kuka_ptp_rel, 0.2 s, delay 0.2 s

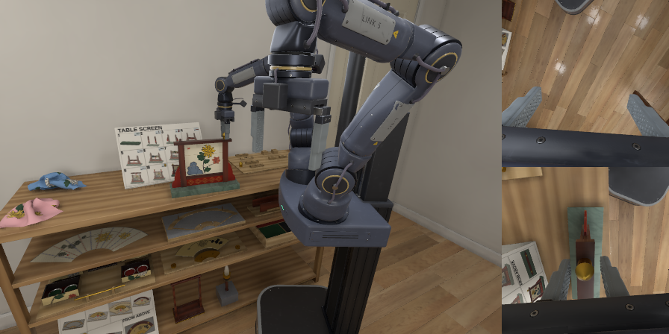R joints -61 37 -87 102 19 68 -53, 414 -267 260, 0 -1 -100, -42 91 -1, 37. L joints -16 -15 -33 84 -28 101 21, 259 459 415, 0 0 -100, -71 71 0, 110. Torso joints 590. Base. Camera 327 864 544, -3 -93 -36, -100 2 3

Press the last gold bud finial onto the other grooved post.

R: PTP_REL {A1 -1.28, A2 -1.42, A3 -1.82, A4 -2.65, A5 -1.73, A6 3.42, A7 0.46}
R: GRIP(42.9)
